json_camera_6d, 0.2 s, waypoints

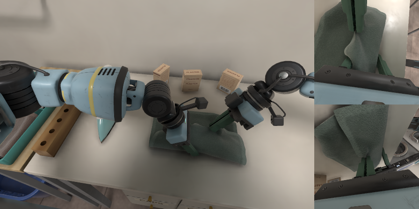R 175 67 464, -59 61 53, -14 57 -81, 3. L 115 121 478, 55 65 52, -15 69 -70, 57. Base. Head 9 49. Camera 1278, 0 -66 -75
{"right": {"position": [0.175, 0.067, 0.464], "rotation": [0.796, 0.554, 0.246, -0.143, 0.566, -0.812], "gripper": 0.003}, "left": {"position": [0.115, 0.121, 0.478], "rotation": [0.820, -0.312, -0.480, -0.149, 0.694, -0.705], "gripper": 0.057}, "base": [0.000, 0.000, 0.000], "head": [0.152, 0.849]}

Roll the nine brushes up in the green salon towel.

{"right": {"position": [0.174, 0.070, 0.469], "rotation": [0.795, 0.562, 0.229, -0.147, 0.545, -0.825], "gripper": 0.002}, "left": {"position": [0.115, 0.121, 0.478], "rotation": [0.821, -0.312, -0.478, -0.149, 0.692, -0.707], "gripper": 0.057}, "base": [0.000, 0.000, 0.000], "head": [0.154, 0.849]}
